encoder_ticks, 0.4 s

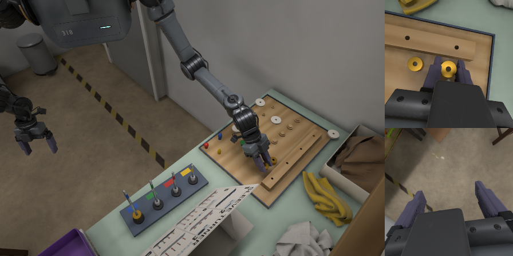R joints 56 72 -93 134 -62 -45 152, 303 -301 831, 25 -4 -97, -18 -98 0, 94. L joints 11 22 14 78 -13 -55 30, 590 543 806, 56 31 -77, 48 -88 0, 29. Torso joints 433. Base. Camera 996 168 1632, -62 14 -77, 25 97 -2
2686,2864,990,3569,1345,1539,3772,94,2172,2295,2209,2936,1898,1423,2387,29,433,0,0,2048

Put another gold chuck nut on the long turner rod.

2686,2864,990,3569,1345,1539,3772,94,2158,2271,2143,3074,1941,1306,2409,0,433,0,0,2048
